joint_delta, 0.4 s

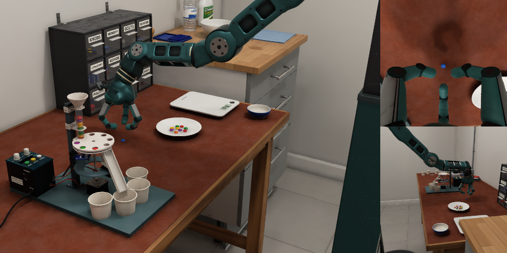R joints -7 38 46 33 -59 122, 614 118 47, 0 0 -100, -58 -81 0, 33, tips 0 -25 136, 22 12 136, -22 12 136. Torso joints 711. Camera -232 1198 671, 44 -79 -41, -87 -49 2

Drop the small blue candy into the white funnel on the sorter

R500494532492479516501t500501500i500501500m500501500 T465
